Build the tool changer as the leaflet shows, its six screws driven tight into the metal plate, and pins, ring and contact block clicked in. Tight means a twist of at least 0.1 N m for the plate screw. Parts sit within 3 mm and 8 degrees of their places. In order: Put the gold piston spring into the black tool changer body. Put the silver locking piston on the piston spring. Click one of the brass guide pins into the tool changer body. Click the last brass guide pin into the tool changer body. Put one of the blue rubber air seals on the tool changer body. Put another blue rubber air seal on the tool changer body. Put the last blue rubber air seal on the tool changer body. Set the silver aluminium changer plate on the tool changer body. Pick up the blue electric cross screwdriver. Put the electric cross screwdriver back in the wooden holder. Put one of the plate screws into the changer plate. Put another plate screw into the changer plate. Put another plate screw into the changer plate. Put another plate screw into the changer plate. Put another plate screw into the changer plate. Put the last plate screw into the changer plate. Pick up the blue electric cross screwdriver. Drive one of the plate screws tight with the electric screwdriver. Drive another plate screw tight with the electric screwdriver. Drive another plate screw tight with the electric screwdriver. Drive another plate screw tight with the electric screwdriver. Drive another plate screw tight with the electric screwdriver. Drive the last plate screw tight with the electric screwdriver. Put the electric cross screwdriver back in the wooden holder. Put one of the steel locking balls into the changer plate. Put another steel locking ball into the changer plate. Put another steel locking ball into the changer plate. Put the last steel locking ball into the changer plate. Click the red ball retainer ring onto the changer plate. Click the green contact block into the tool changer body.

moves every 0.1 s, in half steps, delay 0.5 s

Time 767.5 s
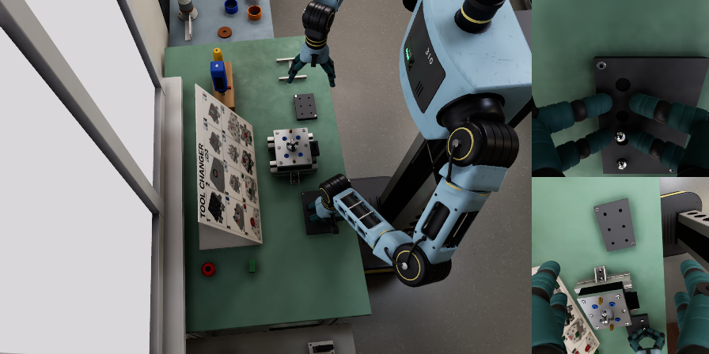C566 R530763450501599487599498486112t519434631i519566631m481566631r481434631e573694520 L544811352501600496400501495013t519515609i519486609m481485609r481515609e580723297

hold
Lt500495500i500505500m500505500r500495500
hold
Lt500495500i500505500m500505500r500495500
Lt500495500i500505500m500499500r500501500
Lt500495500i500505500
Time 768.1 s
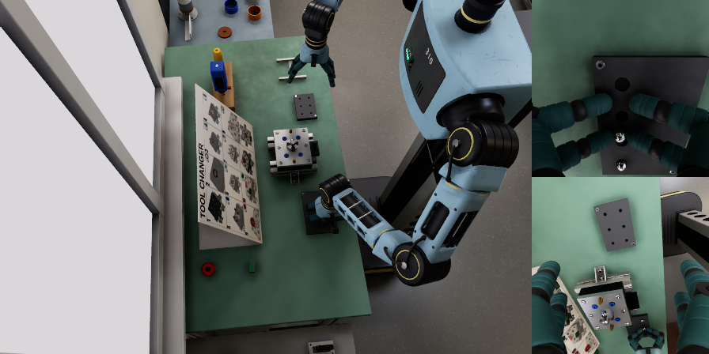C566 R530763450501599487599498486112t519434631i519566631m481566631r481434631e573694520 L544812353501600496400501495013t519514609i519486609m481485609r481515609e580724297

Lt500495500i500505500
Lt500500499i500501498m500504498r500496498
Lt500500498i500502497m500506497r500494497
hold
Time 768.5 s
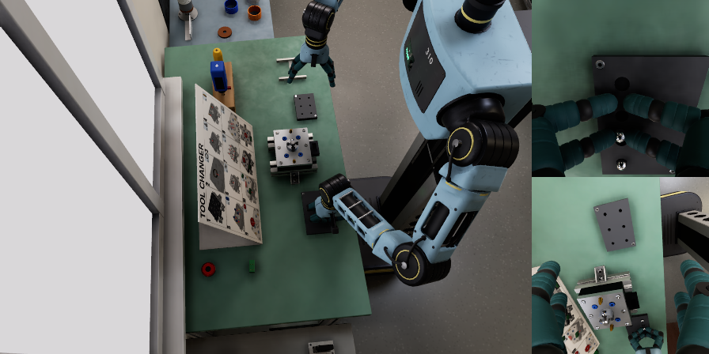C566 R530763450501599487599498486112t519434631i519566631m481566631r481434631e573694520 L544812353501600496400501495002t519509609i519491609m481488610r481512610e580724297

Lt500498498i500504497m500506497r500494497
Li500503498
L501498498t500498499
hold
